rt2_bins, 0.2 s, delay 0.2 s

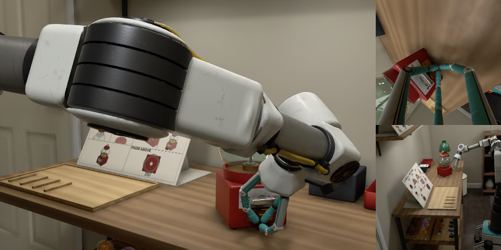R 559 -456 32, 38 48 -79, -92 23 -31, 6, tips 0 -7 198, 9 5 199, -9 5 199. Base. Camera -169 -898 359, 74 65 -15, 66 -75 0

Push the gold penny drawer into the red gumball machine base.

0 129 130 129 128 128 128 237 128 127 129 128 128 128 128 128 128 128 128 128
